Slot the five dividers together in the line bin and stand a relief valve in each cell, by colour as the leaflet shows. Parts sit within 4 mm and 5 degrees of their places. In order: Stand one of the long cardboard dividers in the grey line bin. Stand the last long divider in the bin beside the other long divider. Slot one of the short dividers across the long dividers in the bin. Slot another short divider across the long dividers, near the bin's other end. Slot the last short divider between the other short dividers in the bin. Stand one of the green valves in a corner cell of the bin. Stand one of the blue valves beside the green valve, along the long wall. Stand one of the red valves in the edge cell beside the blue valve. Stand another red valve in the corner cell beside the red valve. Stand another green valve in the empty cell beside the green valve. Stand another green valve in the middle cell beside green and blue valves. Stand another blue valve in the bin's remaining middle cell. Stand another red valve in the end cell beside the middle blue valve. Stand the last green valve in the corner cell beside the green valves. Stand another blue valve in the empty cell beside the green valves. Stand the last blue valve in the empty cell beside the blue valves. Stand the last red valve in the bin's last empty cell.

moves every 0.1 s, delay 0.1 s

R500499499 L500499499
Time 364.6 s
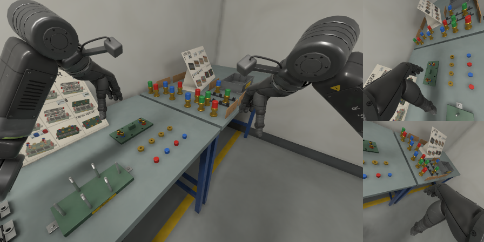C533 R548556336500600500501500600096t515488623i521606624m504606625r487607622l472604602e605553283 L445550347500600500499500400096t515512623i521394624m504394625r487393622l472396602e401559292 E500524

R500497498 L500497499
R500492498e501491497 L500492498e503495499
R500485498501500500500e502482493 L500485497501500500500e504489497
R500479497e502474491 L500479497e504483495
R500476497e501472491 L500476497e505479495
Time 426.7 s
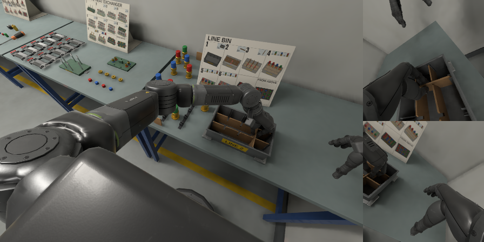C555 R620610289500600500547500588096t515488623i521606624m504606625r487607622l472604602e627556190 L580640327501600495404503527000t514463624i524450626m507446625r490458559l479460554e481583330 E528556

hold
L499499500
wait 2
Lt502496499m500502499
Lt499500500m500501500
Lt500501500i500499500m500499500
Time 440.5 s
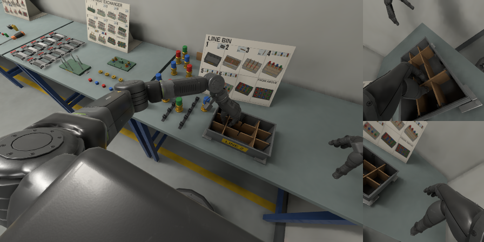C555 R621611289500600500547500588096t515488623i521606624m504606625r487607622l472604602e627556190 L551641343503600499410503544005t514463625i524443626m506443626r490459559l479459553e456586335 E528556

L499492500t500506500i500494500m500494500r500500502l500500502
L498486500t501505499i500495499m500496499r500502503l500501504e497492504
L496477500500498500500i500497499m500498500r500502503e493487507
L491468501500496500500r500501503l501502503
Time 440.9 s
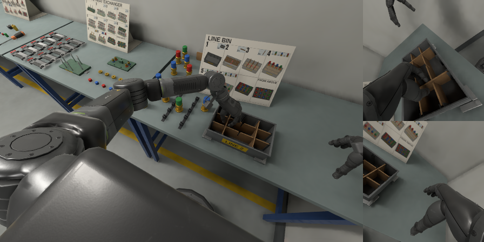C555 R621610289500600500547500588096t515488623i521606624m504606625r487607622l472604602e627556190 L551636343503600499410503543015t515468624i524438625m506438625r490461562l478460557e455584336 E528556

L479462505500491500500l501501502
L467459508500488500500r500500502l500500502
L459459511500486501500
L458460511500486501500r500499501l500500501
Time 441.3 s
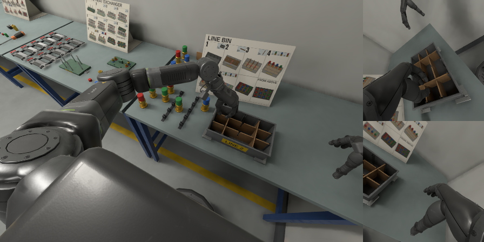C555 R621610289500600500547500588096t515488623i521606624m504606625r487607622l472604602e627556190 L540621346503600500405503530016t515468624i524438625m506438625r490461564l478461559e441577339 E528556

L458462512500485501500r500499501
L458461512500485501500r500499501
L458462512499485501500
L458461511499486501500e462476493
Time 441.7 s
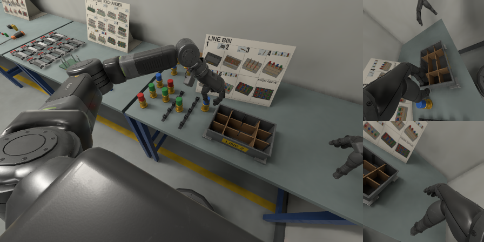C555 R621610289500600500547500588096t515488623i521606624m504606625r487607622l472604602e628556190 L524606351502600500400502509016t515468624i524438625m506438625r490460566l479461560e425569338 E528556

L458461511500486501500e463475491
L459460511500486501500
L462464509500487501500
L467470508499488501500
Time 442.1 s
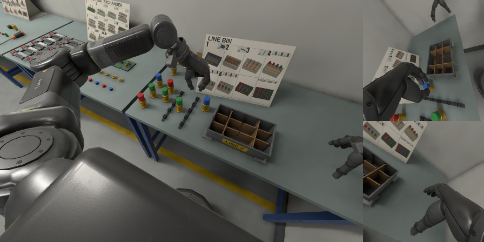C555 R621610289500600500547500588096t515488623i521606624m504606625r487607622l472604602e628556190 L508591355501600501400501490016t515468624i524438625m506438625r490460566l479461560e411560334 E528556

L475481506499490501500
L483489505500492501500
L491496503
L497498501500499500500
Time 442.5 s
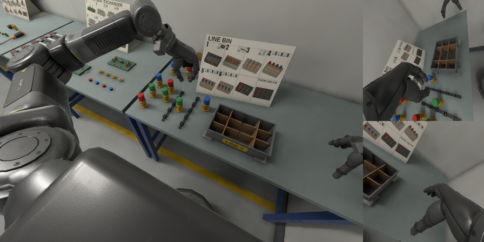C555 R621610289500600500547500588096t515488623i521606624m504606625r487607622l472604602e628556190 L501586358500600500402500479016t515468624i524438625m506438625r490460566l479461560e406557331 E528556

hold
hold
hold
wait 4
B503501497
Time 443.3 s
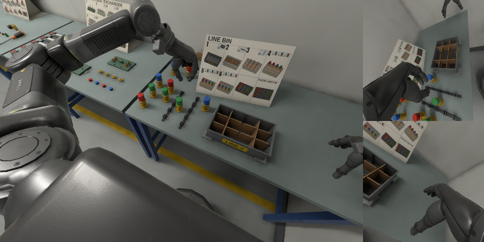C555 R621610289500600500547500588096t515488623i521606624m504606625r487607622l472604602e628556190 L501586358500600500402500479016t515468624i524438625m506438625r490460566l479461560e406557331 E528556

B512502489
L500500501 B524505478
B536507467
B546509458
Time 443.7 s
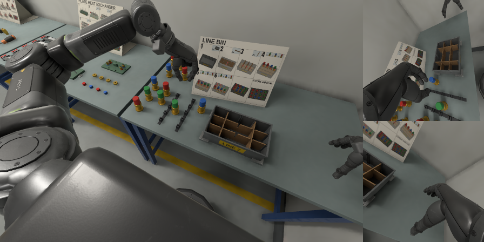C555 R621610290500600501547500588096t515488623i521606624m504606625r487607622l472604602e629556193 L501585359500600501402501479016t515468624i524438625m506438625r490460566l479461560e407557334 E528556

B552509453
B556510450
B557510448
B553509451
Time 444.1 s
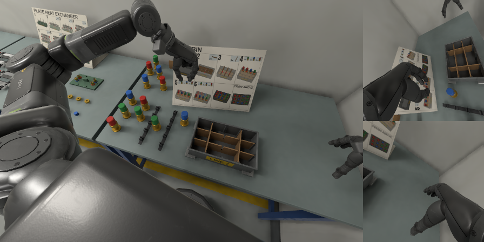C555 R621610289500600500547500588096t515488623i521606624m504606625r487607622l472604602e628556190 L501586357500600500402500480016t515468624i524438625m506438625r490460566l479461560e406557330 E528556

B545508458
B537507465
B526505476
B514503487
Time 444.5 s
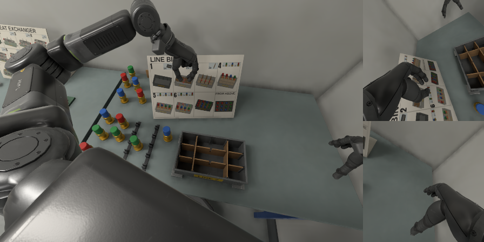C556 R620610288500600500547500588096t515488623i521606624m504606625r487607622l472604602e627556188 L501586357500600500402500480016t515468624i524438625m506438625r490460566l479461560e405557329 E528556

hold
hold
hold
hold
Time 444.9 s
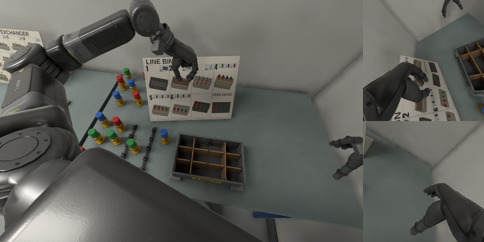C555 R621610289500600500547500588096t515488623i521606624m504606625r487607622l472604602e628556191 L501586357500600500402500479016t515468624i524438625m506438625r490460566l479461560e406557331 E528556

hold
hold
hold
hold
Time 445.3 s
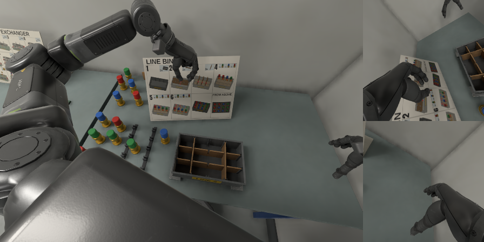C555 R621610289500600500547500588096t515488623i521606624m504606625r487607622l472604602e628556190 L501586358500600500402500479016t515468624i524438625m506438625r490460566l479461560e406557331 E528556

L497498499t500501500i500499500m500499500
L490496502500497500500
L479494506499494499500m500499500
L463491511498489498500
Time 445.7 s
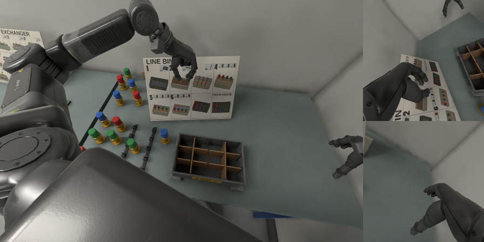C555 R621610289500600500547500588096t515488623i521606624m504606625r487607622l472604602e628556190 L497585359500600500403500476017t515469624i524437625m506437625r490460566l479461560e403557329 E528556

L450489514498486498500
L442488517498483498500
L441488519497482497500
L441490523497480496500
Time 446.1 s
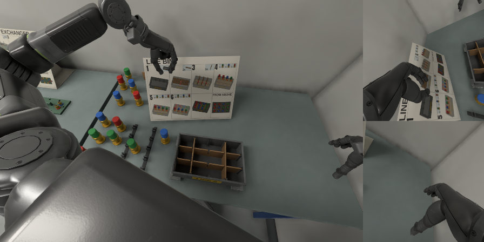C555 R621610289500600500547500588096t515488623i521606624m504606625r487607622l472604602e628556190 L477581365504600497410502456017t515469624i524437625m506437625r490460566l479461560e390552317 E528556

L443492526498479495500
L446495530499479495500
L447499535499477494500
L452503540500476493500
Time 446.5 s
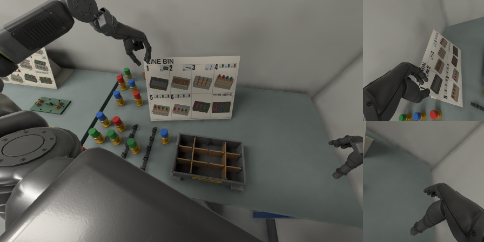C555 R621610289500600500547500588096t515488623i521606624m504606625r487607622l472604602e628556190 L456579377513599497427507432018t515469624i524437625m506437625r490460566l479461560e381547306 E528556

L457508544501475492500
L466515547503475491500
L473521550505475491500
L481526550506476492500
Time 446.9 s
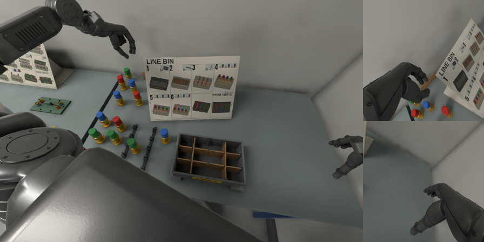C555 R621610289500600500547500588096t515488623i521606624m504606625r487607622l472604602e628556190 L442584396525597506456517412018t515469624i524437625m506437625r490460566l479461560e380547305 E528556

L485530549506478492500
L488536546506482493500
L489541543506485495500
L493547539505489497500e519519524
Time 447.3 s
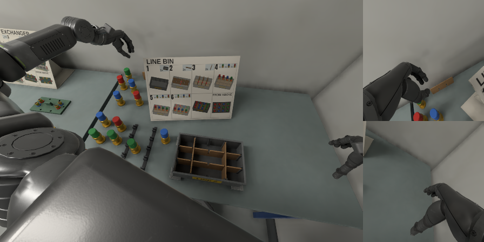C555 R621610289500600500547500588096t515488623i521606624m504606625r487607622l472604602e628556190 L436597415531593520482526405018t515469624i524437625m506437625r490460566l479461560e385553311 E528556

L496551534503494498500e522522523
L501554529
L506556524501501500500
L515552520
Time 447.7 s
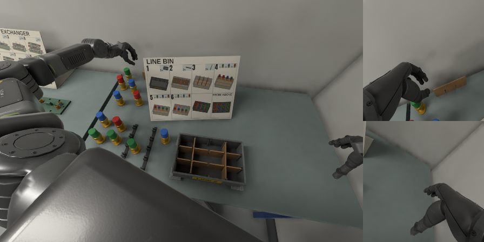C555 R621610289500600500547500588096t515488623i521606624m504606625r487607622l472604602e628556190 L435618427532592523487529405018t515469624i524437625m506437625r490460566l479461560e394563320 E528556

L521545517501502501500
L524531512
L522519507
L518510504501500500500
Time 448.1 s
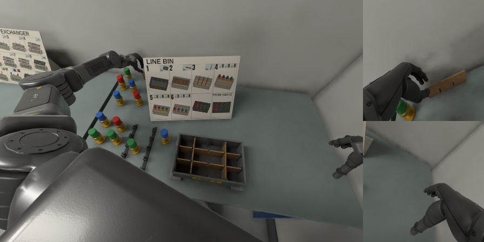C555 R621610289500600500547500588096t515488623i521606624m504606625r487607622l472604602e628556190 L442632432532592523485529405018t515469624i524437625m506437625r490460566l479461560e405573326 E528556

L515506502
L510502501
hold
hold
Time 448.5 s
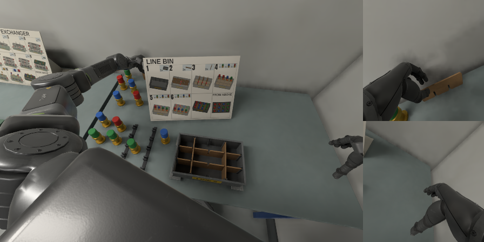C555 R621610289500600500547500588096t515488623i521606624m504606625r487607622l472604602e628556190 L447634433532592524485529406018t515469624i524437625m506437625r490460566l479461560e408574327 E528556

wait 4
L500499498
hold
hold
hold
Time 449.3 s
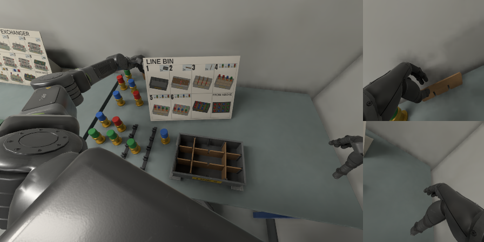C555 R621610289500600500547500588096t515488623i521606624m504606625r487607622l472604602e628556190 L447634433532592524485530406018t515469624i524437625m506437625r490460566l479461560e408574327 E528556

L505500500
L510503501
L515507501500501500500
L516511500
L515513498
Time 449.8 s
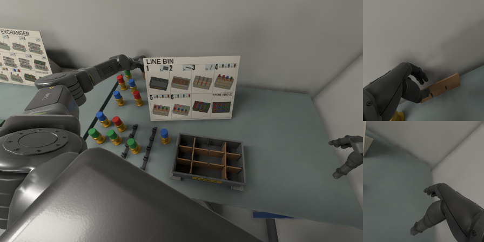C555 R621610289500600500547500588096t515488623i521606624m504606625r487607622l472604602e628556190 L451636434532592524485530406018t515469624i524437625m506437625r490460566l479461560e411576329 E528556

L513513497
L510510497
L508507498
L504504499
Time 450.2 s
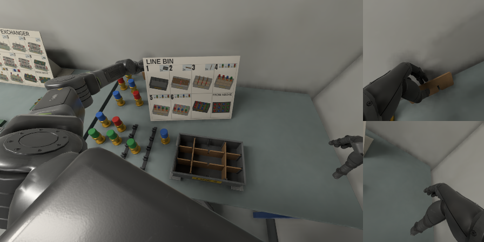C555 R621610289500600500547500588096t515488623i521606624m504606625r487607622l472604602e628556190 L456641433532592523484529406018t515469624i524437625m506437625r490460566l479461560e414578329 E528556

hold
L500499499
hold
hold
Lt500498500i500502500m500503500
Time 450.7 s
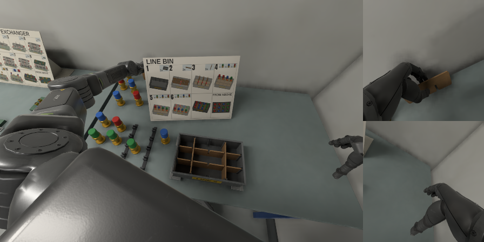C555 R621610289500600500547500588096t515488623i521606624m504606625r487607622l472604602e628556190 L456642433532592523484529406018t515469624i524437625m506437625r490460566l479461560e414578329 E528556

Lt500496500i500504500m500505500
Lt500496500i500504500m500505500
Lt500496500i500504500m500506500
Lt500496500i500504500m500505500
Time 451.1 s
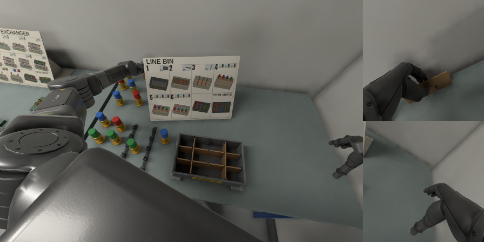C555 R621610289500600500547500588096t515488623i521606624m504606625r487607622l472604602e628556190 L456642433532592523484529406008t515465624i524441625m506443626r490460566l479461560e414578329 E528556

Lt500496500i500505500m500506500
Lt500496500i500505500m500505500
Lt500501500i500505500m500501499
Lt500497499i499501499m500502498
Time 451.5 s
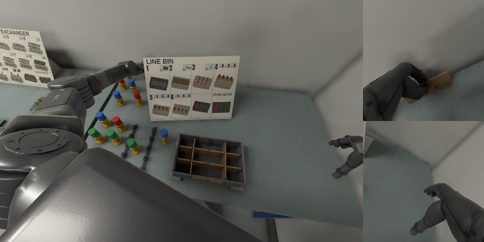C555 R621610289500600500547500588096t515488623i521606624m504606625r487607622l472604602e628556190 L456642433532592524485530406002t515464625i525446626m506447626r490460566l479461560e414578329 E528556

Lt500493498i499501499m500503498r500500498l500499498
L499498499r500500497l501500497
L494493500r500500497l501500497
L489488501i499502499r500500497l501500498
